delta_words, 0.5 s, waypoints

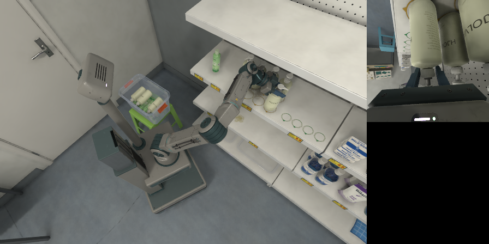R 432 841 594, 84 49 -24, 28 -1 96, 39. Base. Camera 1890, -8 88 46, 100 9 0

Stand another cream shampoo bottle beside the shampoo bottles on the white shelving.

R left 8 up 7 away 4 tipnear 3 ccw 12 tipright 21 open 5 B500500500
